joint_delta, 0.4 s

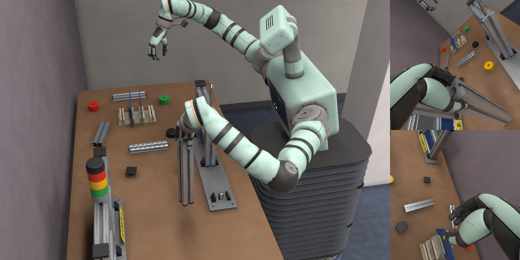R joints 114 78 -62 91 138 -113 50, 545 -255 374, -17 -15 -97, 86 46 -22, 22, tips 10 22 104, 18 57 105, 3 56 105. L joints 80 75 -30 96 144 -105 7, 527 239 306, 1 1 -100, -33 94 1, 29, tips 12 -24 106, 21 -66 108, 2 -66 109. Torso joints 148. Base. Camera 696 1326 1142, -15 -80 -58, -98 18 0

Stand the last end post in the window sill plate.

R499500500500499501500499t500500500i500500500m500500501 L431574563682607534473485t501471490i499514498m500515496 B500500500
